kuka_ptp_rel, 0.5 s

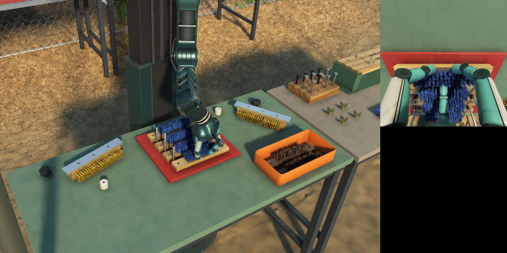R joints 39 -6 96 39 -92 92, 319 -111 61, -5 1 -100, -64 -77 3, 44, tips 0 -28 151, 23 14 151, -31 18 153. Torso joints 835. Base. Camera 1107 -924 1044, -58 54 -61, 66 75 4

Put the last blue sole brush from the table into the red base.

PTP_REL {A1 0.34, A2 -0.16, A3 -1.62, A4 -0.04, A5 1.18, A6 -1.37}
GRIP(29.4)
SET_thumb({thumb_x 0.0, thumb_y -7.1, thumb_z 2.1})
SET_index({index_x 7.7, index_y 4.8, index_z 2.4})
SET_middle({middle_x -6.8, middle_y 3.9, middle_z 2.3})
